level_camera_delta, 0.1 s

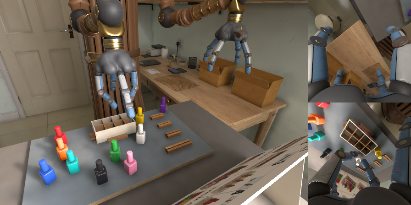R -112 296 525, 6 99 -13, 92 0 39, 20, tips 0 -20 181, 142 0 162, 0 20 180, -145 0 158. L 335 228 793, 0 100 -1, -79 -1 -61, 195, tips 0 110 179, 110 0 179, 0 -110 179, -110 0 179. Camera 445, 1 49 87, 100 -2 0

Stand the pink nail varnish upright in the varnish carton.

R500500500500500500621t500433505i477500514m500572504r530500518 L500500500
